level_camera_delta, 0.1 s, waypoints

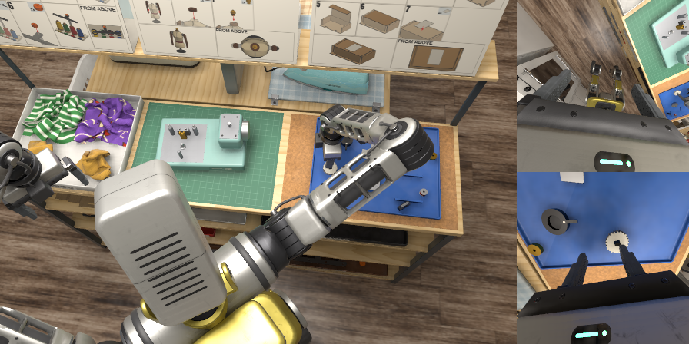R 131 1191 582, -1 100 0, 2 0 -100, 58. L -469 814 321, 0 100 0, 80 0 60, 110. Base. Camera 1236, -6 91 41, 100 7 0

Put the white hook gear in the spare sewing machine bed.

R507499473500494500500 L501500500 B499500500
